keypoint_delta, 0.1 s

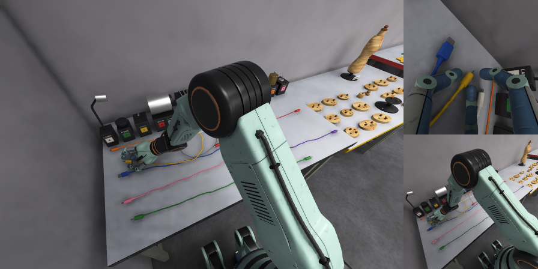R -306 569 365, -84 54 1, -26 -42 87, 28, tips 0 -24 149, 22 12 147, -14 9 146. Base. Camera 593, 0 75 67, 100 0 0

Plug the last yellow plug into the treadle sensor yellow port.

R499498497500502502500498511t500497501i500500500m500500500
